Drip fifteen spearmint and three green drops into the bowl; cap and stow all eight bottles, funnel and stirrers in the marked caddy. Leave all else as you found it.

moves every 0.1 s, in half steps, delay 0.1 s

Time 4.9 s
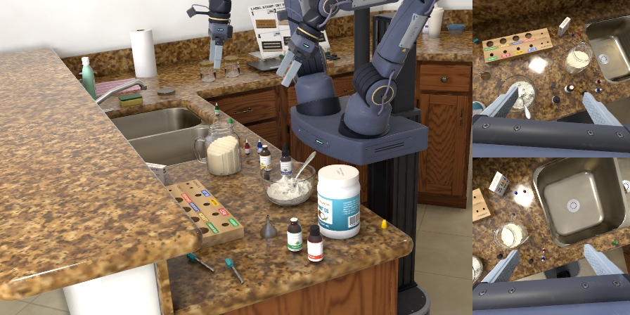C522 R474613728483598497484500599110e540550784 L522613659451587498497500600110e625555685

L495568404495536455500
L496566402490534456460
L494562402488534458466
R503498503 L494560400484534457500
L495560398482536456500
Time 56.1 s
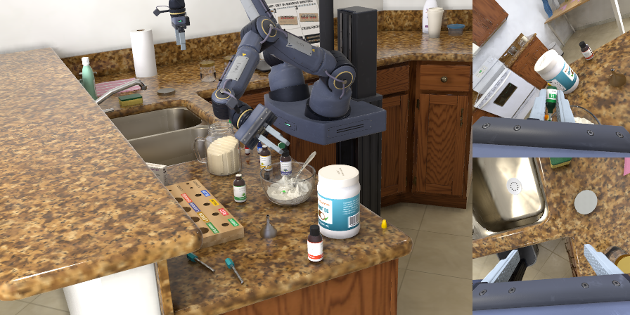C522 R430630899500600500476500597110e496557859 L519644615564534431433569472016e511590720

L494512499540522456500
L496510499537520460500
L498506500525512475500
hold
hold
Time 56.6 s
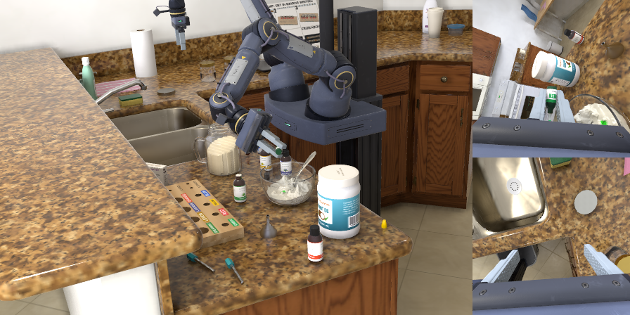C522 R430630899500600500476500597110e496557859 L518646615564534432456590504016e512591718

hold
L502500500500500500505
hold
hold
L504498501
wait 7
L504494501483492518500
L508488500466482535500
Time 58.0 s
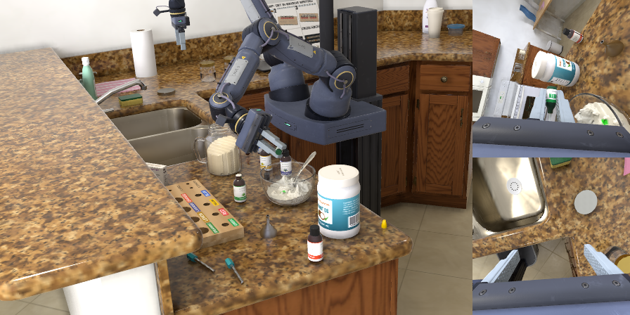C522 R430630899500600500476500597110e496557859 L518646615564535432456590504015e512591718

L510486502458478543500
L510488502461480542500
L508492502477488525500
hold
hold
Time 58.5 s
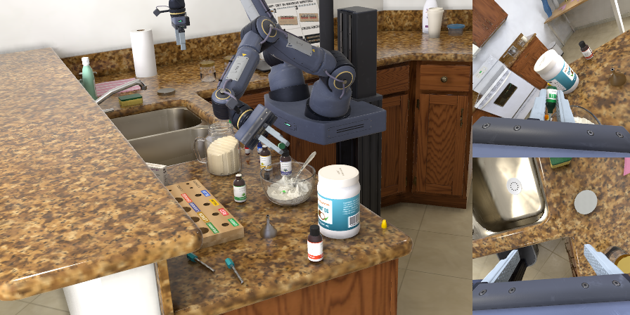C522 R430630899500600500476500597110e496557859 L520644615564534432433569472015e511590720

L501500502500500500500
hold
L502498500
L502498500500500500507
hold
hold
hold
hold
hold
hold
hold
hold
hold
L502498500500500500505
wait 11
L502500500500500500507
hold
hold
hold
hold
hold
L506506524530510503500
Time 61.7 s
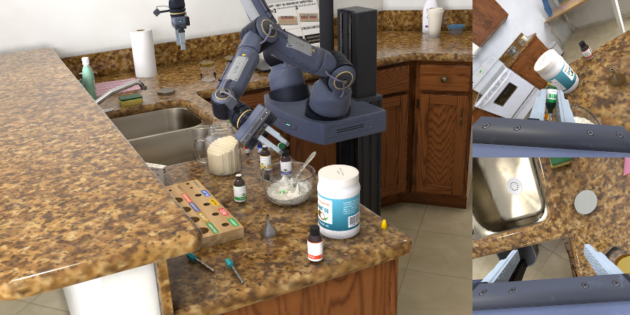C522 R430630899500600500476500597110e496557859 L519644615564534432433569472016e510590720

L511514548559514505500
L513512563565496510500
L515516564561470513500
L511516565555452518500
L510512566549444525500
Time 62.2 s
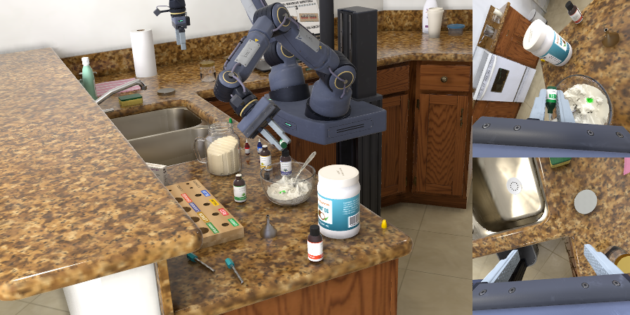C522 R430630899500600500476500597110e496557859 L521647627563563454429570499016e521580716

L509510572544440530500
L510510575537438534500
L506510576528436536500
L504508575522432536500
L505506580518428535500
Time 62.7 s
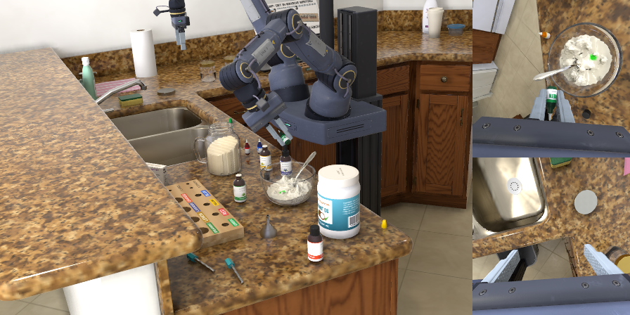C522 R430630899500600500476500597110e496557859 L523650645550586512417552480016e530582705

L504506583516426533500
L504504582515426529500
L501504579515424529500
L500502574517426531500
L499502570518428534500
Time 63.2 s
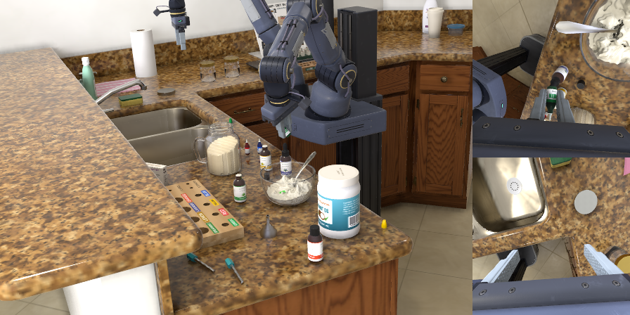C522 R430630899500600500476500597110e496557859 L523652665505590543432535436016e546569708

L498500565515432539500
L497500559508434543500
L497502553498436547500
L497510543490444547500
L498524541483472549500
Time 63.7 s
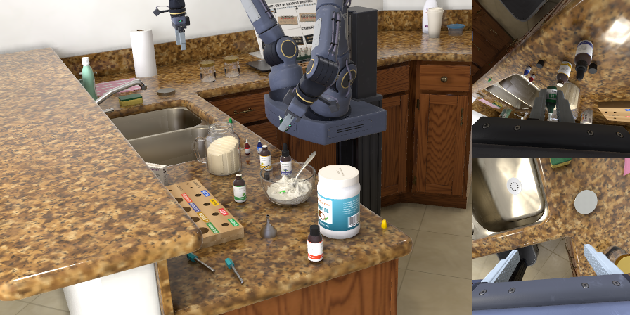C522 R430630899500600500476500597110e496557859 L522652682447576537469524408016e568557718

L499540537478502548500
L501570521481512534500
L500590506489510518500
L500590502
L500574502e457552442
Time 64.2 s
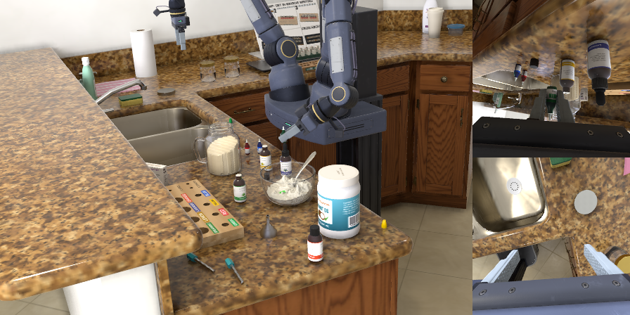C522 R430630899500600500476500597110e496557859 L521667689422557524472501404016e567563709

L501540502e475530469
Le490510489
L504500501
hold
hold
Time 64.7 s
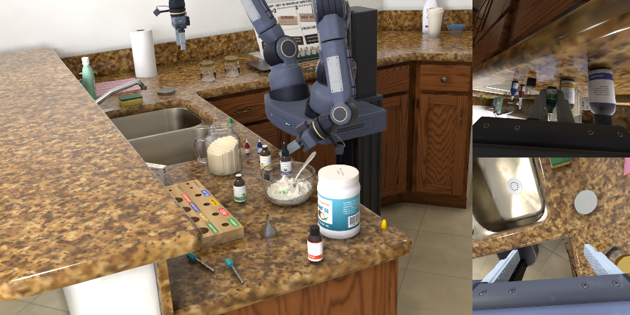C522 R430630899500600500476500597110e496556859 L521677689422557524471501404016e561570701

L502502500
L501506502
L503508503
L505510503
L505510503
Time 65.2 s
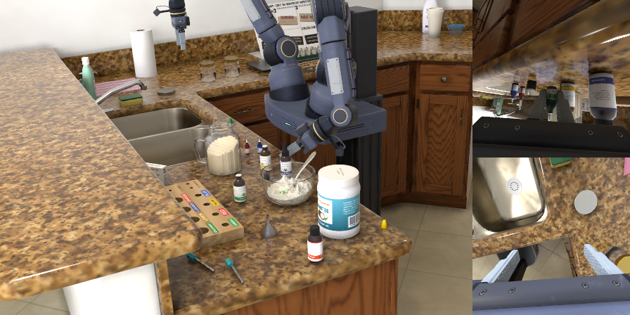C522 R430630899500600500476500597110e496557859 L522678689422557524471501404016e561571700

L503510503
L503510503
L504510501
L502510500
L502510500
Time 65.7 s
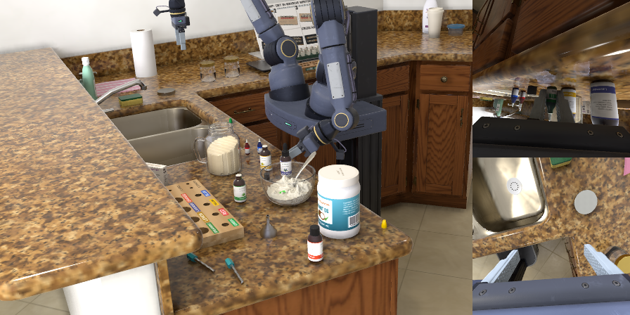C522 R430630899500600500476500597110e496557859 L522682689422557524471501404016e560573698

L502510500
L502510500
L502510500
hold
L502498500
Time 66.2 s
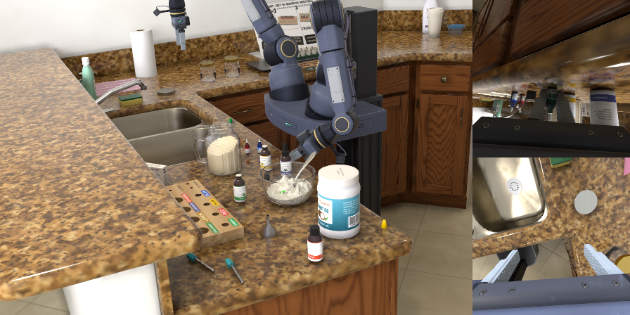C522 R430630899500600500476500597110e496556859 L522684689421557524471501404016e559576696

hold
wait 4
L501498502500500502520
hold
hold
hold
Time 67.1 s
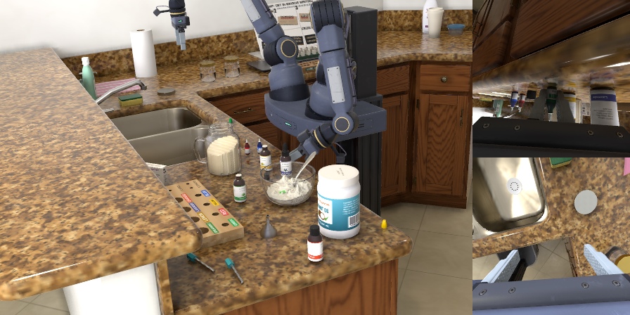C522 R430630899500600500476500597110e496557859 L522684689421557524471500404016e559576696

hold
L502500500
hold
hold
L526454504499502498500
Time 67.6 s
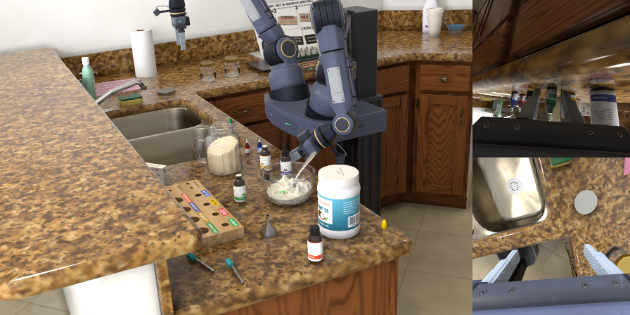C522 R430630899500600500476500597110e496557859 L522684689421557524471500404036e559576696

L544412513497506495500
L527404548495520488504
L492422582493536480500
L462450602488546474500
L446472608486548476500
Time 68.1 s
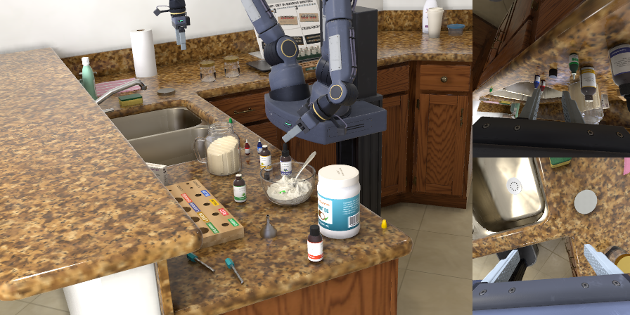C522 R430630899500600500476500597110e496556859 L525666701433566534454500411040e569559714

L437490602483546477497
L430500596483546479500
L433504594482542481500
L436506599481540485500
L444504606483538487500
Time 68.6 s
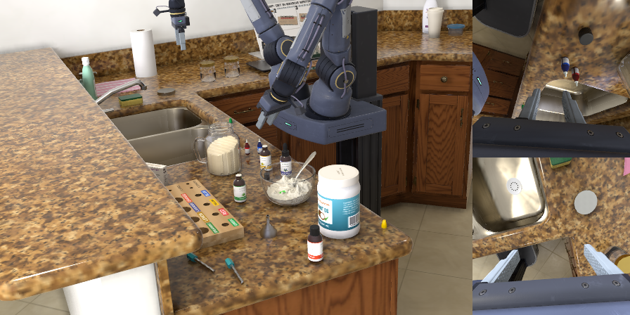C522 R430630899500600500476500597110e496557859 L508665727465583543423500436037e570554725

L454502608482536489500
L464502611482534491500
L471502614480534491500
L481500615479536493500
L487498618479538495500
